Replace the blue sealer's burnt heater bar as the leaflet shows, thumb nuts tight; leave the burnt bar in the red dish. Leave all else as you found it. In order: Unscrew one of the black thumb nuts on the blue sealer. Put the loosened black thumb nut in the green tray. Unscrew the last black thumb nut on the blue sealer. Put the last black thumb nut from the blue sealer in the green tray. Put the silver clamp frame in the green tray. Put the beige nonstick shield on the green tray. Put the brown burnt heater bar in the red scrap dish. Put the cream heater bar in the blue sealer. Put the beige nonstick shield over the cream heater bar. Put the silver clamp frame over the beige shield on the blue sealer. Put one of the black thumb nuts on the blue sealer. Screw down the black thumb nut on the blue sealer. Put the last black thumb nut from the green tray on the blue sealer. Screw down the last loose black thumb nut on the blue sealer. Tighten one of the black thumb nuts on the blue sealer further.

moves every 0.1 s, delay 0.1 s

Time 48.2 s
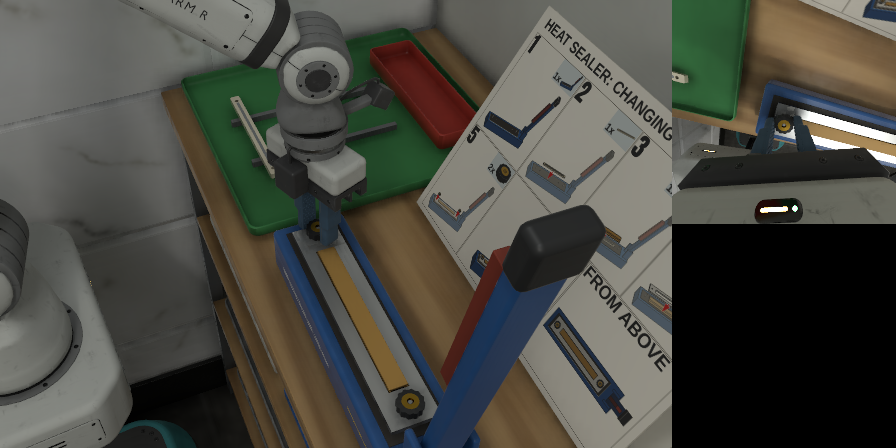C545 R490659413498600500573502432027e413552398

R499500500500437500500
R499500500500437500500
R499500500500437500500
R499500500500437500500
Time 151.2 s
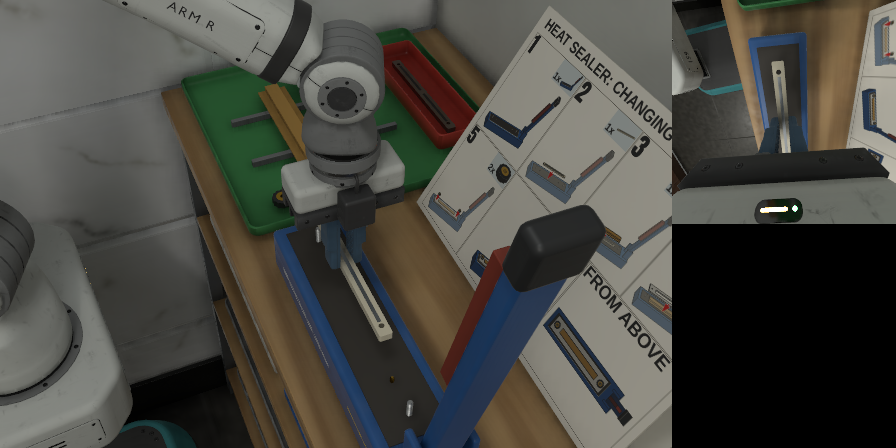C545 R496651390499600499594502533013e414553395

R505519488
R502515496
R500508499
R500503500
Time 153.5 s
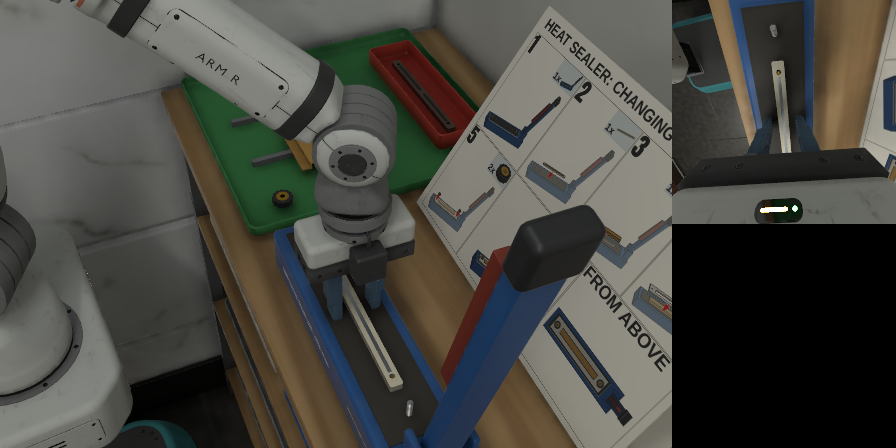C545 R498663386499600499594502533033e422554393

R500499500
R500495500
R500489500
R500480501
R499474505
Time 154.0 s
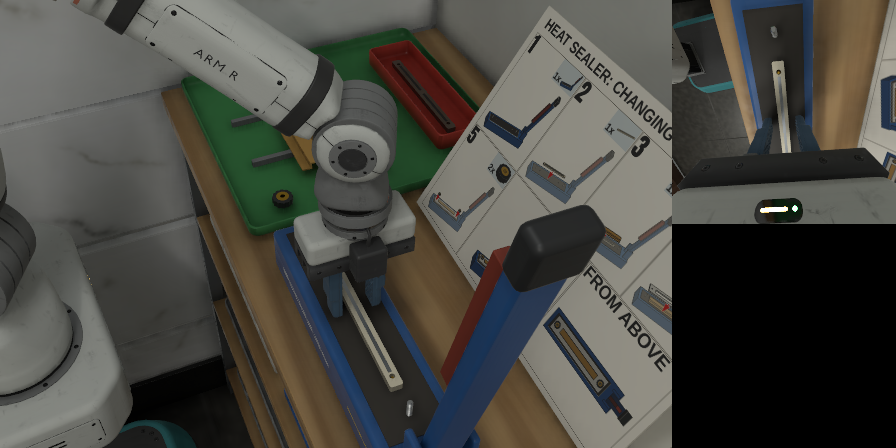C545 R498661386499600499594502533033e421554393

R495476521
R491483537
R489491549
R488497552
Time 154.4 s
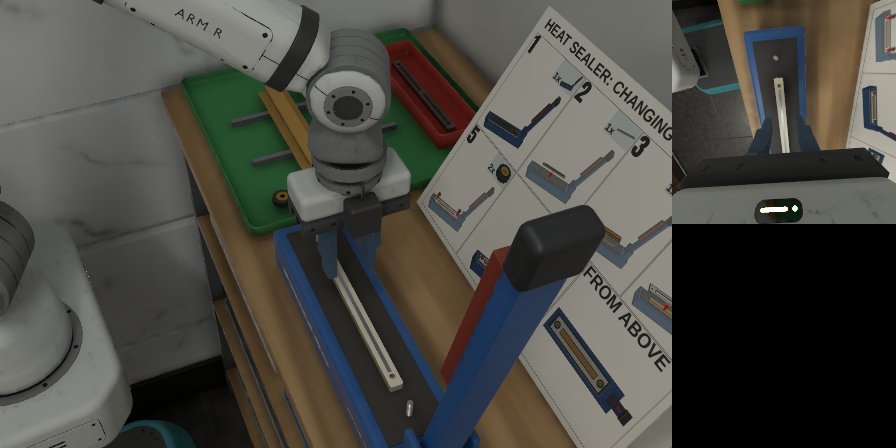C545 R496652394499600499594502533033e415553395

R487500553
R487500553500499500500
R487500553
R487501553
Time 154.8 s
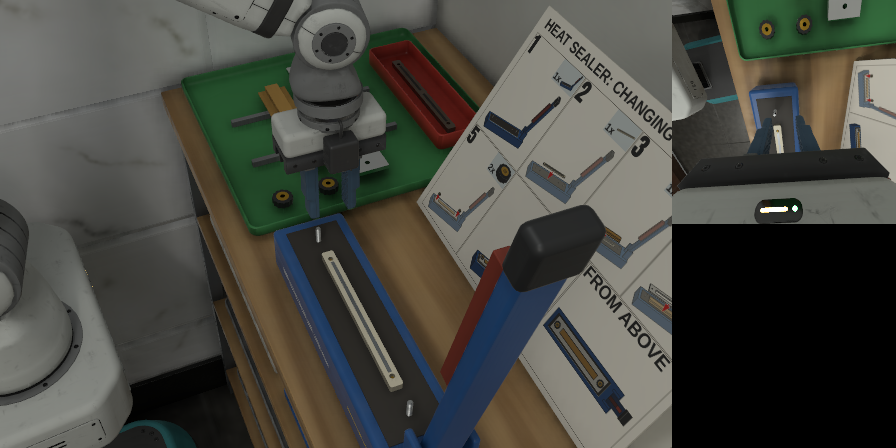C545 R492651412499600498594502533033e412552398

R488501553
R488500553
R487500553
R486500553
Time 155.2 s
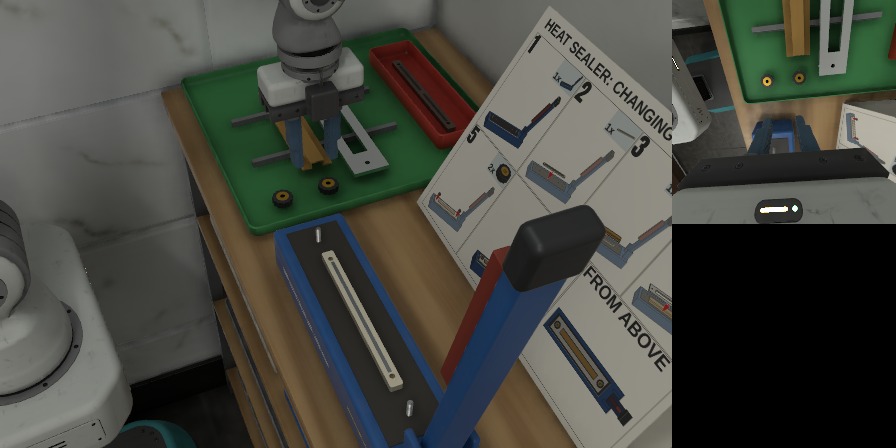C545 R487651437499600498594502534033e413553402

R487500553
R487501553501499500500
R487501553
R487500554
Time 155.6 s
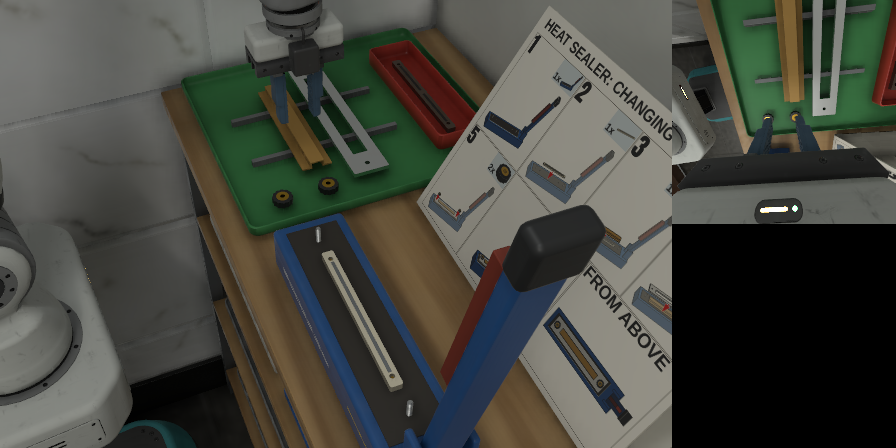C545 R482651459499600498594502534033e416554409

R487500554
R488502553
R489512547
R491522539
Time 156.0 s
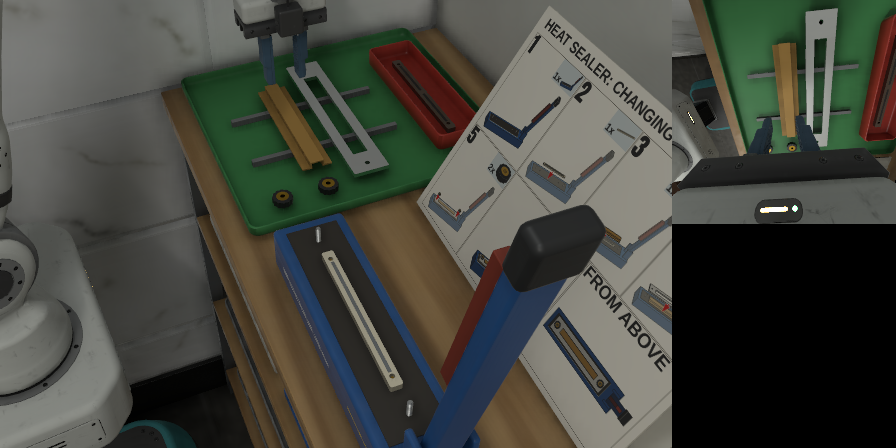C545 R477651481499600498594501534033e419557419

R494530525
R497532512
R499525503
R500516500
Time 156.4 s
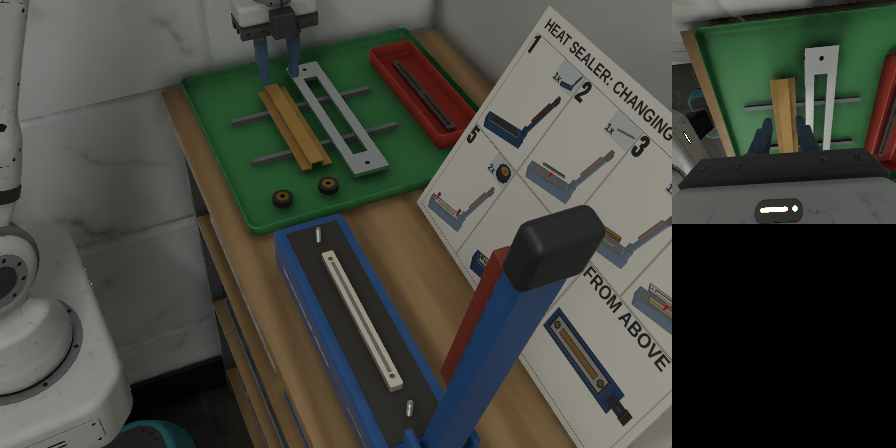C545 R474662492499600498594502534033e424561428

R500507500
hold
hold
hold
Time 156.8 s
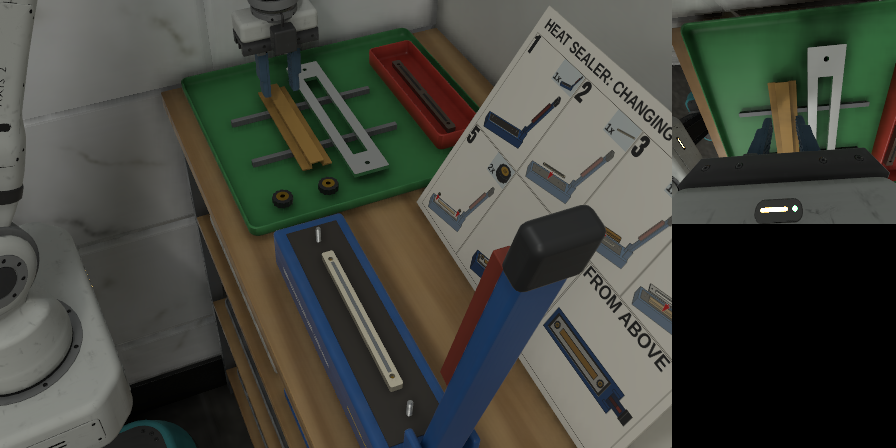C545 R474666492499600498594501534033e425562430

R501504499
R501509499
R501513499
R501514500
R501513500
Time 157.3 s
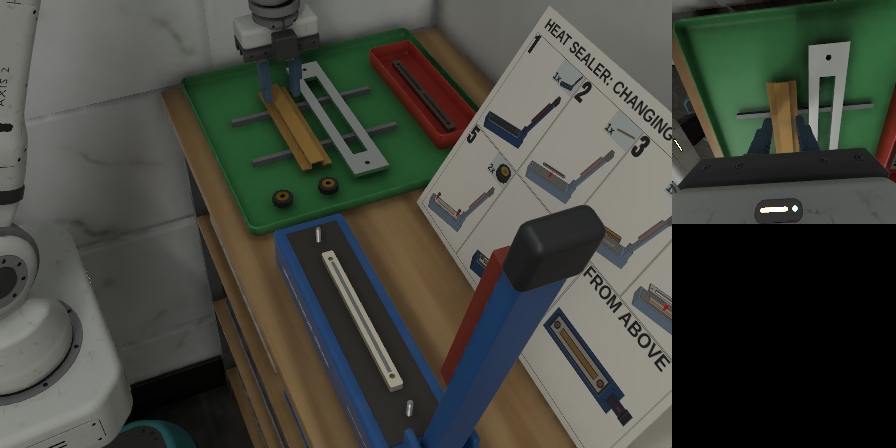C545 R474669492499600498594501534033e426562431

R500510500
R500506500
hold
R500500500
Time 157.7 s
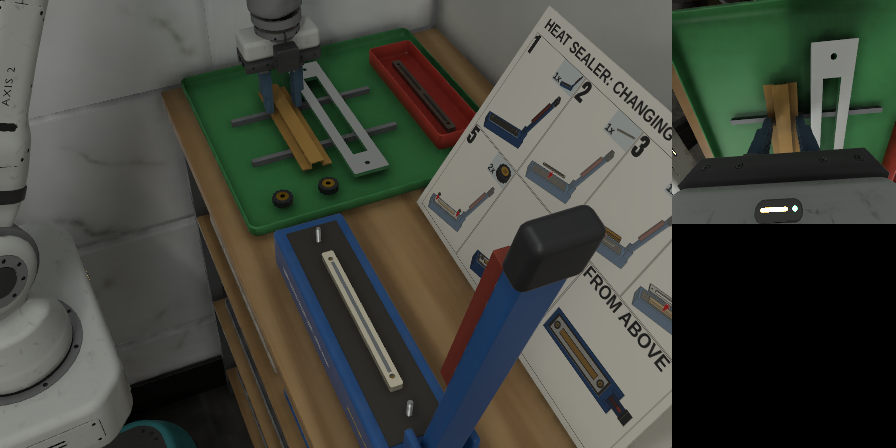C545 R475674492499600498594501534033e428564432

hold
R500499500500500500467
hold
hold
hold
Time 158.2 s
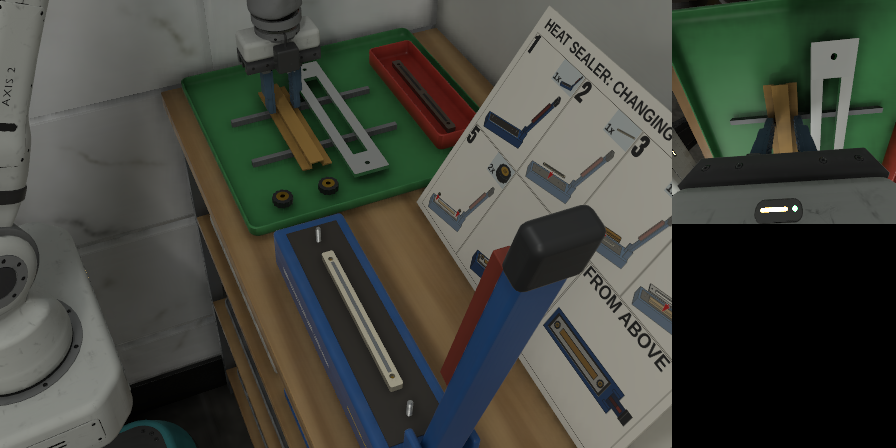C545 R475674492499600498594501534023e428564432

hold
hold
R500499500
R500495500
R500489500
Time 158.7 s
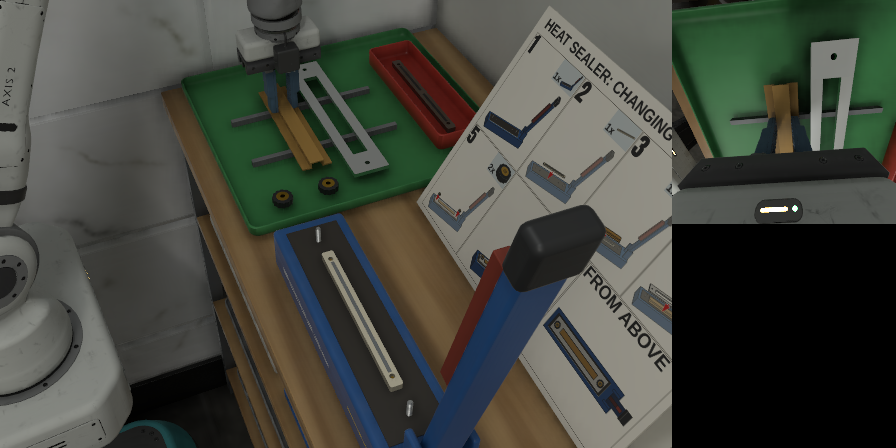C545 R475674492499600498594501534020e428564432

R499481500
R499475500
R500477500
R500483500
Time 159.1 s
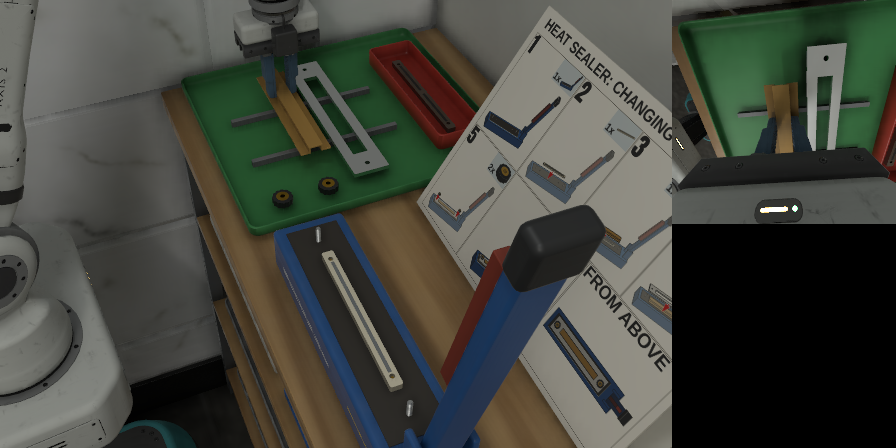C545 R475665492499600499594501534020e426562430

R500492500
hold
hold
hold
R500495500
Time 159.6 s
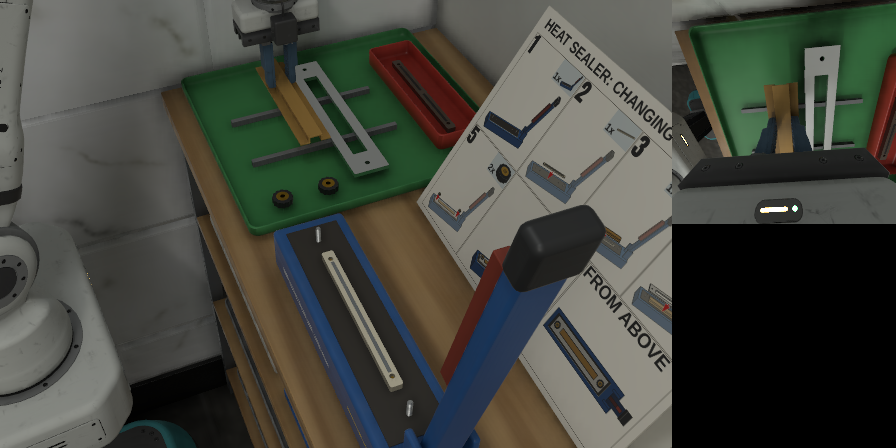C545 R475663492499600498594501534020e424561428

R501489498
R502479492
R504474482
R507476468
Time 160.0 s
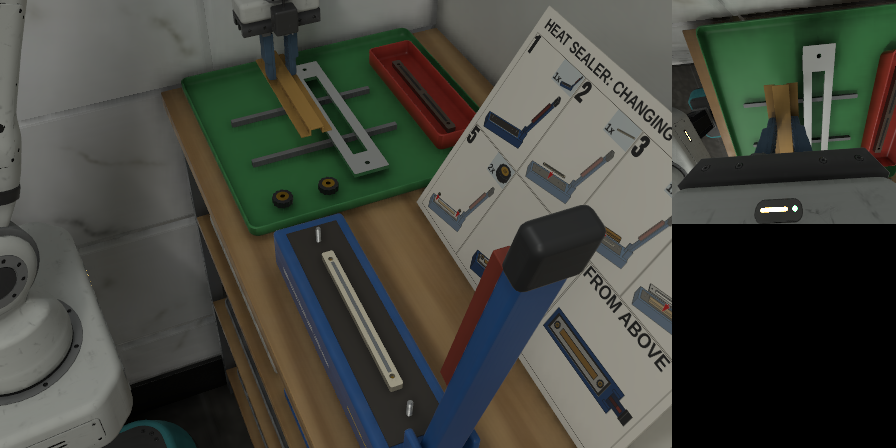C545 R475658491499600498594501534020e423560426

R510484455
R512492448
R512497445
R513499444
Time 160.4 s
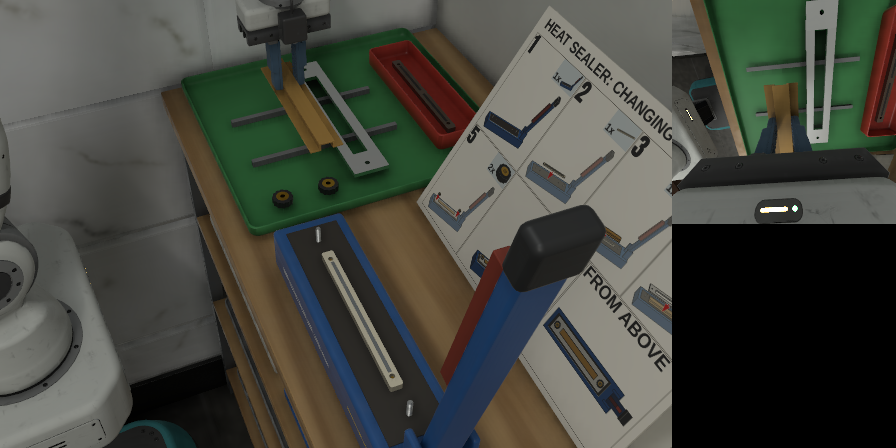C545 R479651472499600499594501535020e418556416

R513500444
R512500444
R512500445
R513500445
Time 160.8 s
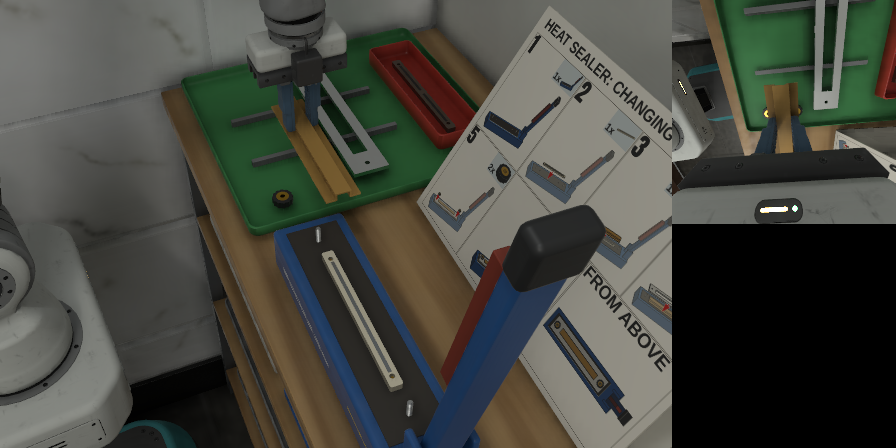C545 R483651449499600499594501534020e414553406

R513500445499501500500
R513500445
R513500444
R514500444
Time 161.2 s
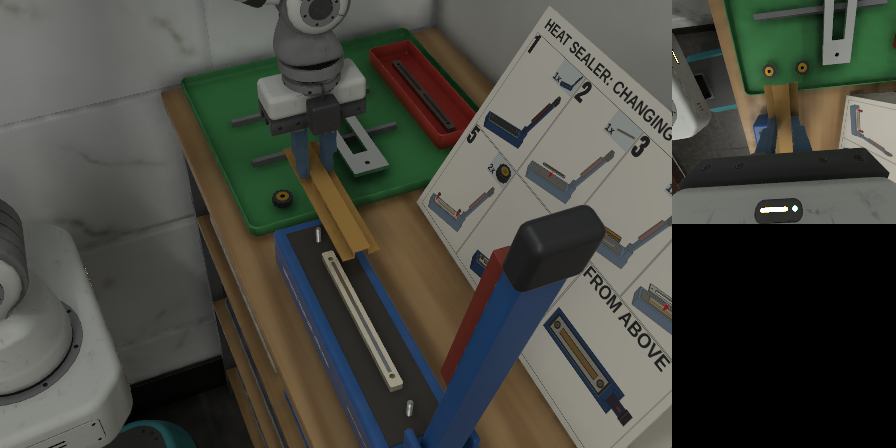C545 R488651426499600499594502534020e411552400

R514500445
R514500445
R513501448
R510508458
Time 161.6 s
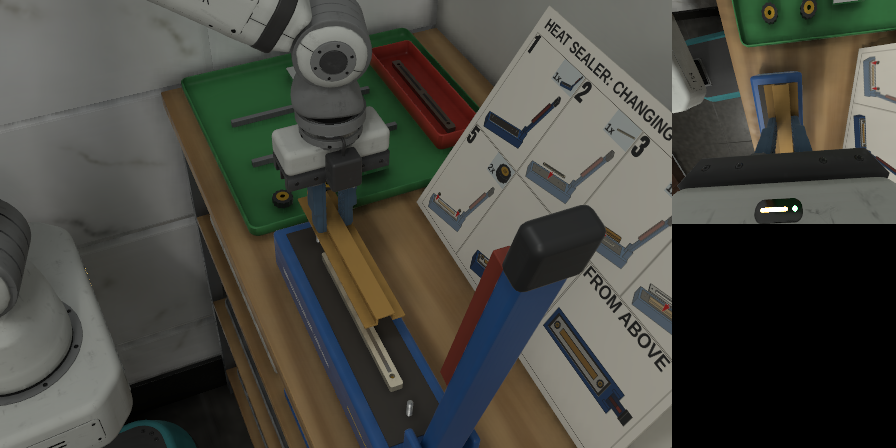C545 R493651403499600499594501534020e412552397

R507515471
R504517485
R502514494
R500508499
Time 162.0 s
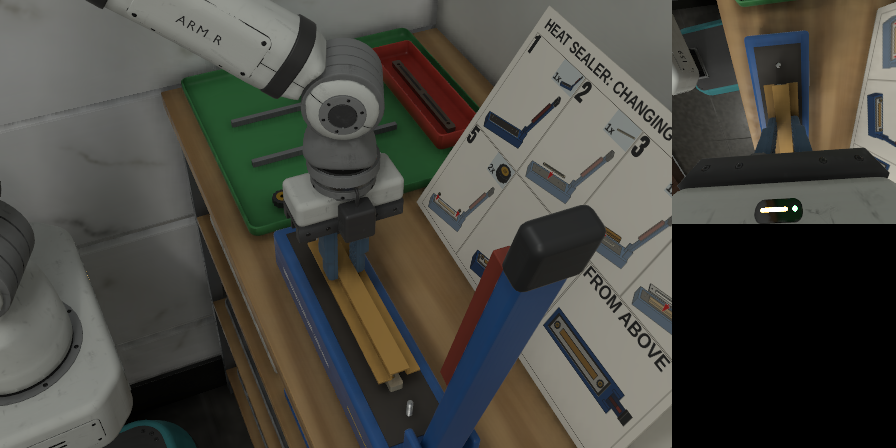C545 R495657393499600499594502534020e416553395

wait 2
R500499500
hold
R500502499
R500506499
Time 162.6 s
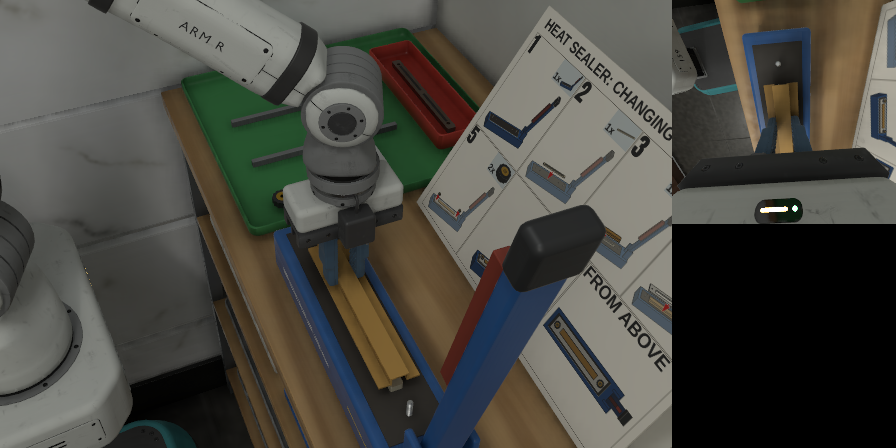C545 R495658393499600498594502534020e417553395

R500507499
R500507499
R500506499
R500505500
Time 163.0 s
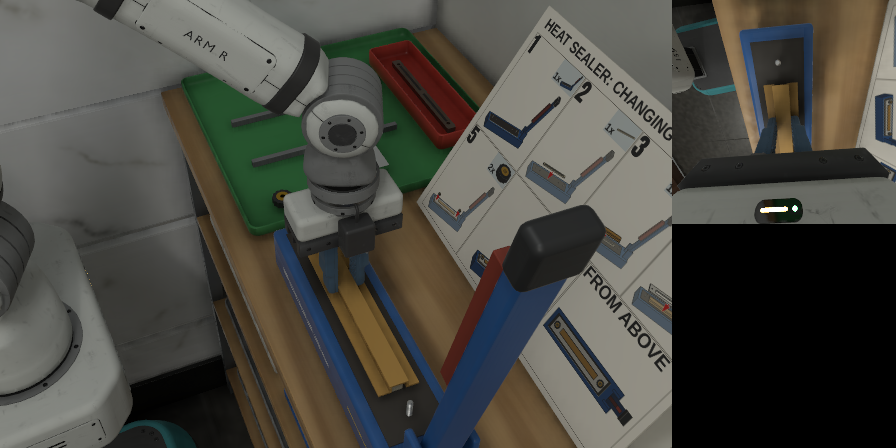C545 R495661392499600498594502534020e419553394

R500503500
hold
hold
R500496500
R500493500
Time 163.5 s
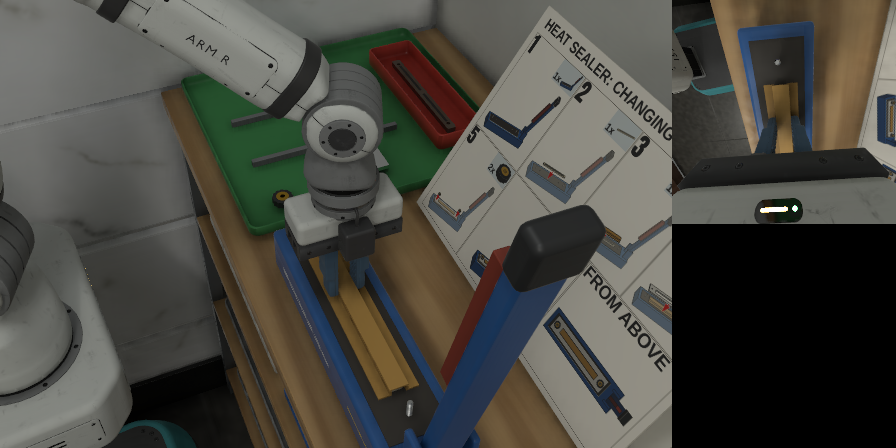C545 R495662392499600498594502534020e419554394

R500492500
R500495500
R500499500
R500502500
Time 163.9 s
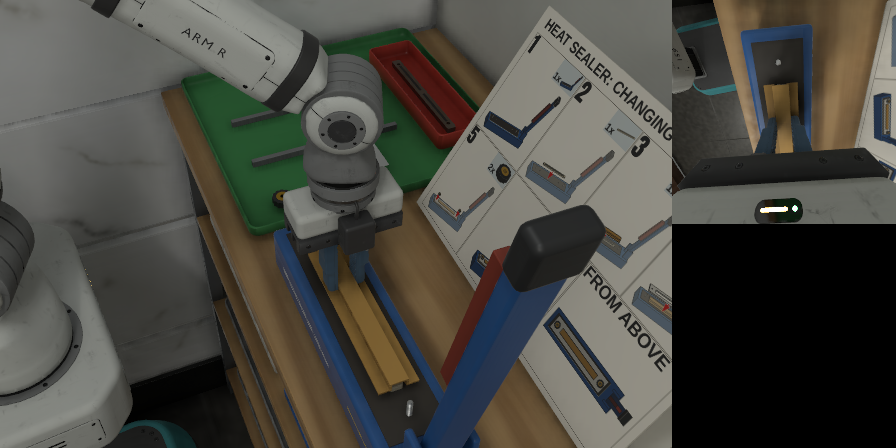C545 R495660392499600498594502534020e418553395

R500504500
R500505500
R500505500
R499504500
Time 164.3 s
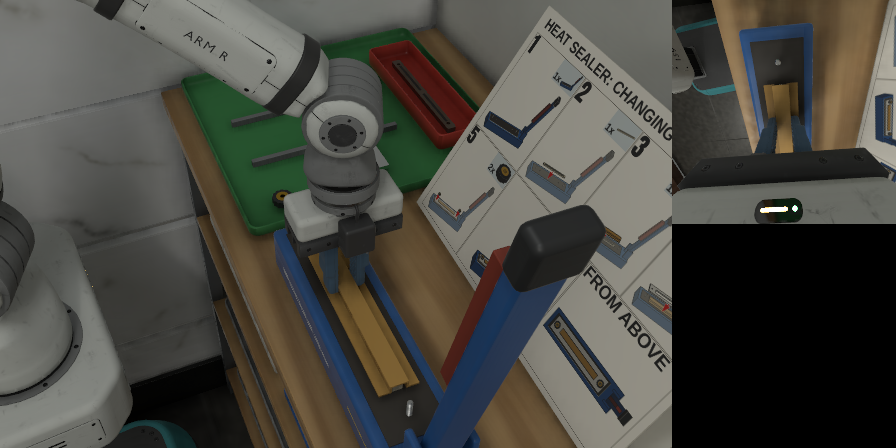C545 R495661392499600498594502534020e419554394

R499503500
hold
hold
R500497500
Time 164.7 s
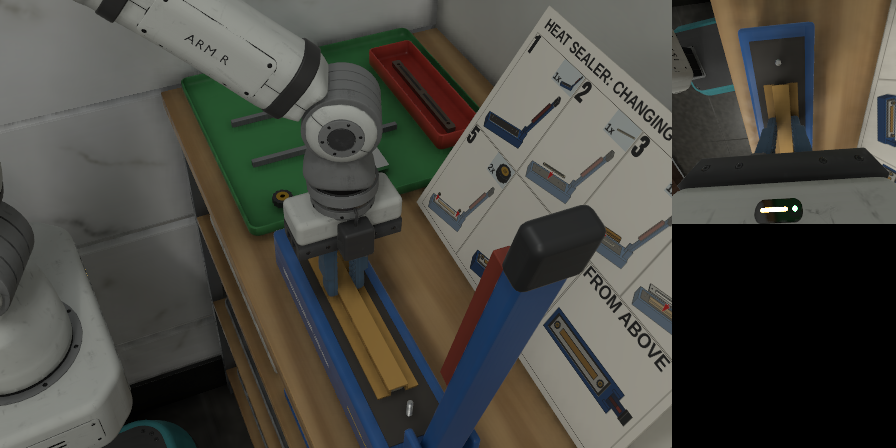C545 R495662392499600498594502534020e419554394

R500493500
R500492500
R500495500
R501499500
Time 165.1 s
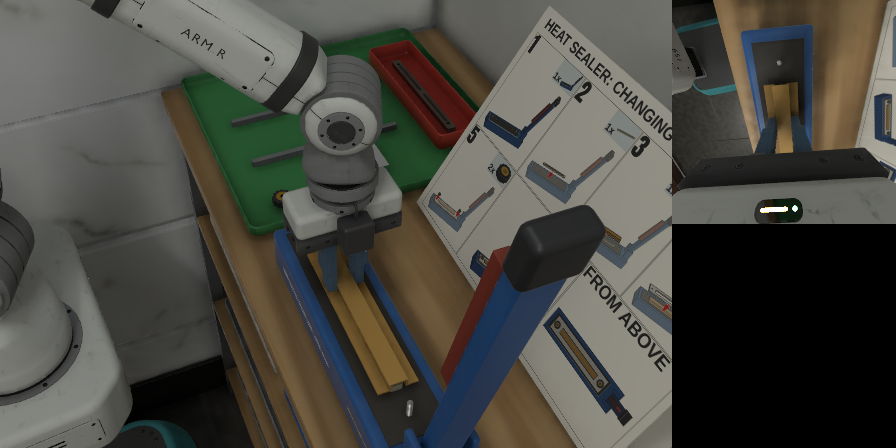C545 R495660392499600498594502534020e418553395

R500502500
R500504500
R500505500
R500505500
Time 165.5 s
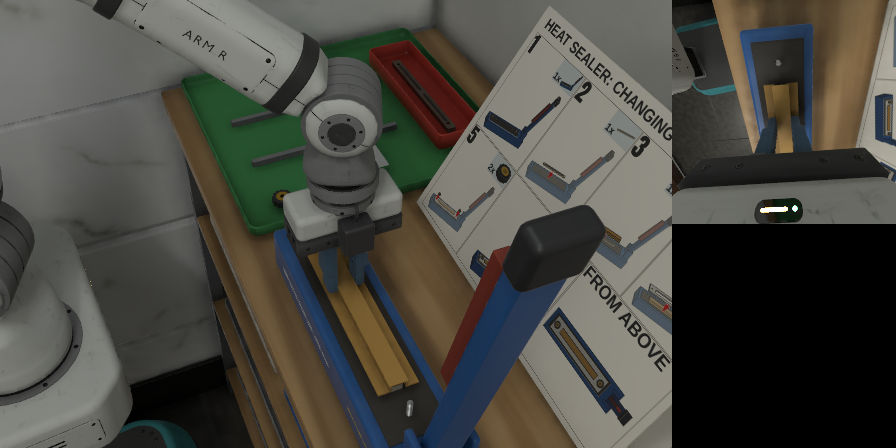C545 R495661392499600498594502534020e418553395

R500504500
hold
R500501500
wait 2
R500497500
R500493500
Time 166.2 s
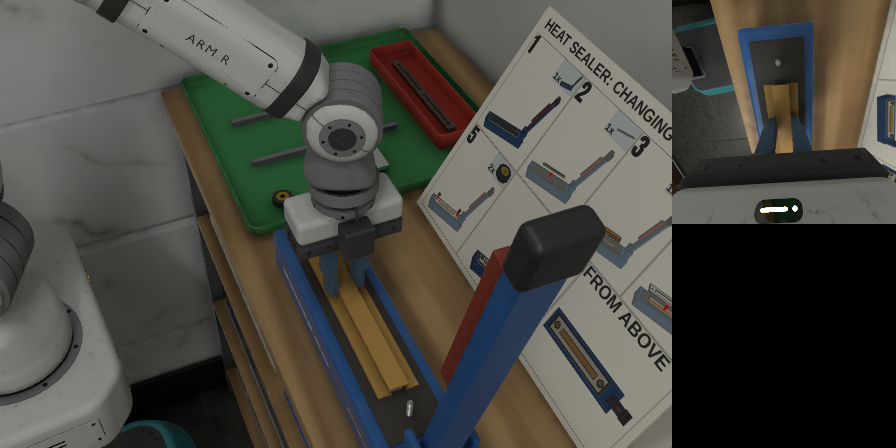C545 R495662392499600498594502534020e419554395

R499492500
R499495499
R500499499
R501502500
